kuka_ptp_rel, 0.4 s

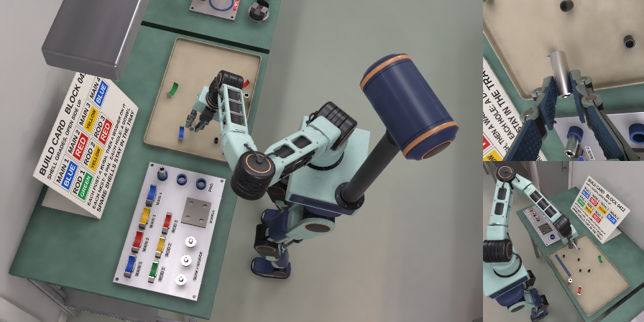R joints -60 67 -85 138 -82 -68 12, 437 -28 108, 33 4 -94, -94 8 -33, 21. Torso joints 431. Base. Camera 256 789 1641, 0 -43 -90, -97 -21 10

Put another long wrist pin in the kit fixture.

PTP_REL {A1 3.57, A2 -5.10, A3 4.64, A4 1.92, A5 4.02, A6 -7.27, A7 3.46}
GRIP(0.0)
SET_torso({t1 -1.6})
